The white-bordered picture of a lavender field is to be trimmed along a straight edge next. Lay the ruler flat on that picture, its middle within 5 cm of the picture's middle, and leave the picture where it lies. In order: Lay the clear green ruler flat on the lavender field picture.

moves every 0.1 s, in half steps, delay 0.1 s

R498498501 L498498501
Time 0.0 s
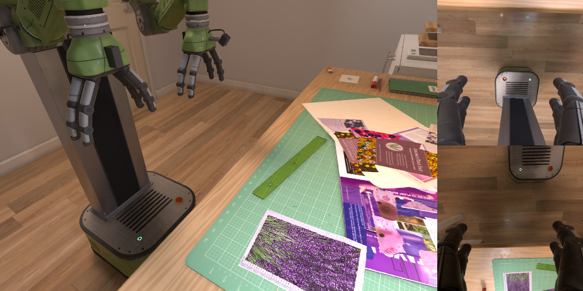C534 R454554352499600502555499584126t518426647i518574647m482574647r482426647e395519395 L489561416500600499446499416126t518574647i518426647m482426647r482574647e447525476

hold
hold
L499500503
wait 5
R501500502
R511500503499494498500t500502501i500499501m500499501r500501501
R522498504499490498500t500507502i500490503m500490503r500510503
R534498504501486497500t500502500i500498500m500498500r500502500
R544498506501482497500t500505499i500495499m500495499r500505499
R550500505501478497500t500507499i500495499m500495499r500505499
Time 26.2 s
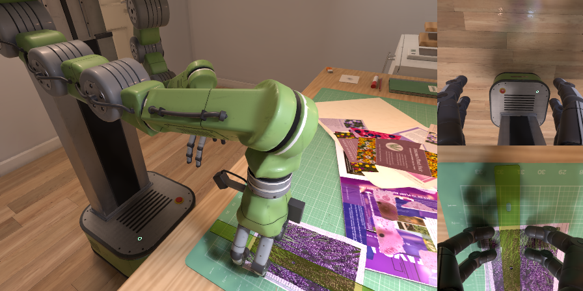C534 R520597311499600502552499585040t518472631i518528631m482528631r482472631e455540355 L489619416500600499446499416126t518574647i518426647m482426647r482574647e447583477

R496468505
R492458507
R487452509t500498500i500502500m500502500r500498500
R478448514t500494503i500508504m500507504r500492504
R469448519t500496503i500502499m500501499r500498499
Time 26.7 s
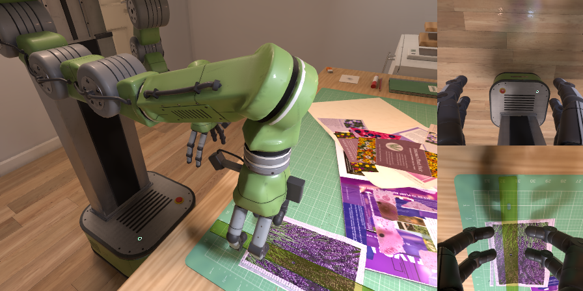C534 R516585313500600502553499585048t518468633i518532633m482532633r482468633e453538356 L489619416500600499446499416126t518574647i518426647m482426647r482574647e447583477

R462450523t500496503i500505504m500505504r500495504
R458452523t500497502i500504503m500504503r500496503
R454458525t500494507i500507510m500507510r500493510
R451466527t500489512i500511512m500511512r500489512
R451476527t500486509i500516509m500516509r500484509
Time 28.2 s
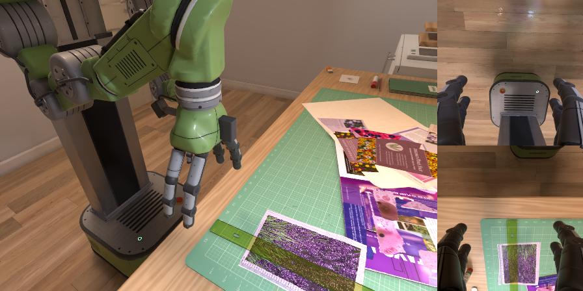C534 R497572324499600502553499585126t518426647i518574646m482574647r482426646e437536365 L489619416500600499446499416126t518574647i518426647m482426647r482574647e447583477

hold
hold
hold
hold
hold
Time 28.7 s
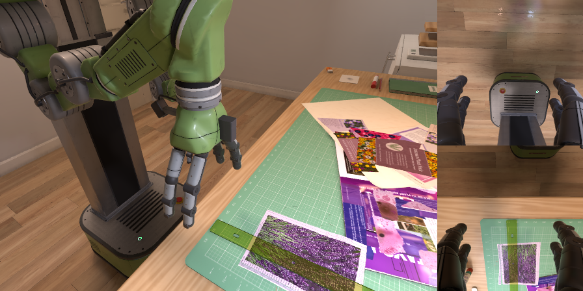C534 R497572324499600502552499585126t518426647i518574646m482574647r482426646e437536365 L489619416500600499446499416126t518574647i518426647m482426647r482574647e447583477

done
